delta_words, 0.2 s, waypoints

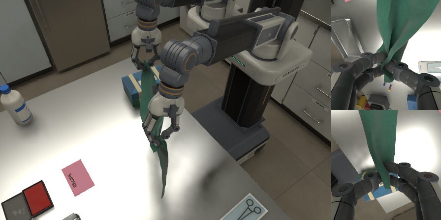R -70 632 718, -9 99 -9, -98 -11 -18, 0, tips 0 -6 143, 12 7 144, -12 7 144. L -21 640 426, -21 93 -30, 91 30 30, 0, tips 0 7 143, 12 -7 144, -12 -7 144. Camera 1810, 0 77 64, 100 0 0

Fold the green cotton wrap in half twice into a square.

R right 3 up 6 away 1 tipaway 0t500506497i500496498m500496498 L left 1 up 8 tipnear 1 cw 2t500494497i500505498m500505498
